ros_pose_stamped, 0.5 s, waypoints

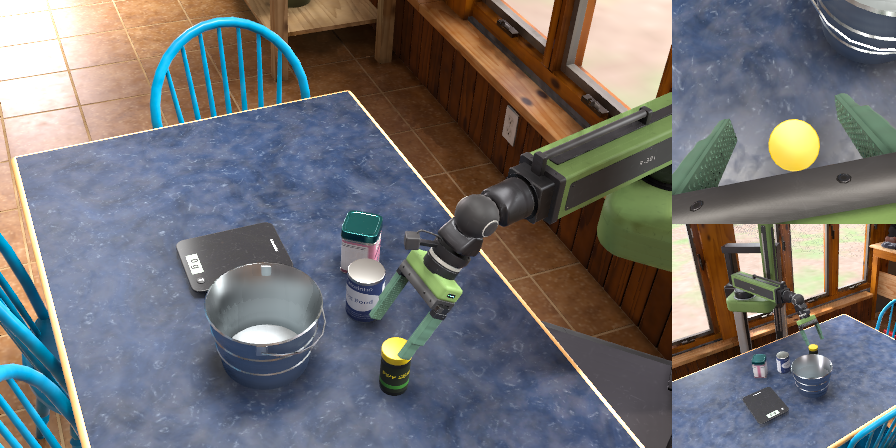R 421 565 900, 36 43 -83, 76 -65 0, 94. Camera 102 1611 2036, 30 -71 -64, -92 -40 3
pose: {position: {x: 0.4215, y: 0.5651, z: 0.8998}, orientation: {x: -0.868, y: -0.400, z: -0.266, w: 0.124}}
gripper: {position: 0.0940}

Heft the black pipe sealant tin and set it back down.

pose: {position: {x: 0.4211, y: 0.5653, z: 0.7958}, orientation: {x: -0.868, y: -0.400, z: -0.266, w: 0.124}}
